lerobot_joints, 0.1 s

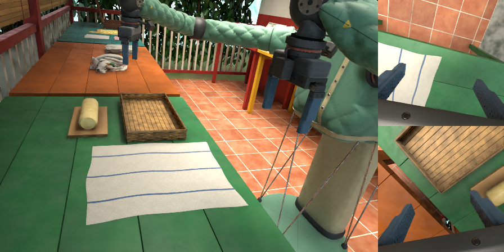R joints 88 45 -75 89 -92 103 -110, 866 -292 993, 0 0 -100, 45 89 -1, 90. L joints 76 64 -55 122 96 -112 57, 625 351 1036, 0 0 -100, 0 100 0, 110. Torso joints 555. Camera 986 750 1226, -32 -84 -44, -95 31 11
{"right_j1.pos": 87.7, "right_j2.pos": 45.1, "right_j3.pos": -75.4, "right_j4.pos": 89.0, "right_j5.pos": -92.2, "right_j6.pos": 102.9, "right_j7.pos": -109.6, "right_grip.pos": 82, "left_j1.pos": 75.6, "left_j2.pos": 64.2, "left_j3.pos": -55.2, "left_j4.pos": 121.5, "left_j5.pos": 95.9, "left_j6.pos": -111.6, "left_j7.pos": 56.5, "left_grip.pos": 100, "t1.pos": 555.5}

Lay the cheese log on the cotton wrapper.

{"right_j1.pos": 88.2, "right_j2.pos": 42.7, "right_j3.pos": -76.1, "right_j4.pos": 86.5, "right_j5.pos": -92.6, "right_j6.pos": 102.1, "right_j7.pos": -101.6, "right_grip.pos": 82, "left_j1.pos": 75.9, "left_j2.pos": 64.1, "left_j3.pos": -55.1, "left_j4.pos": 121.4, "left_j5.pos": 96.1, "left_j6.pos": -111.8, "left_j7.pos": 56.6, "left_grip.pos": 100, "t1.pos": 552.8}
